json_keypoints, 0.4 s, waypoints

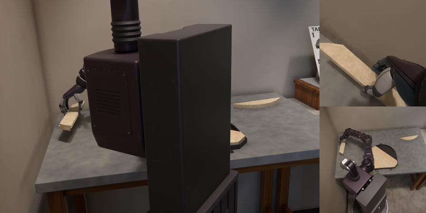R 599 -305 75, -3 7 -100, 79 61 2, 43, tips 14 13 105, 17 69 105, 3 69 106, -10 69 102, -23 64 92. Base. Camera -432 610 527, 53 -79 -32, -84 -54 -5
{"arm": {"points": [603.0, -313.2, 195.1, 574.2, -324.6, 74.9, 624.4, -286.1, 75.9], "thumb": [14.1, 12.9, 104.5], "index": [16.7, 68.8, 105.4], "middle": [3.0, 68.8, 105.7], "ring": [-10.4, 68.7, 102.0], "little": [-23.4, 63.9, 92.0]}, "base": [0.0, 0.0, 0.000]}

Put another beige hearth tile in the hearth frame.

{"arm": {"points": [552.1, -339.6, 204.6, 528.2, -339.9, 84.5, 572.4, -319.9, 85.4], "thumb": [14.2, 48.9, 92.5], "index": [16.7, 47.1, 101.3], "middle": [3.3, 55.7, 103.0], "ring": [-9.9, 63.9, 101.3], "little": [-23.4, 64.3, 92.1]}, "base": [0.3, 0.0, 0.000]}
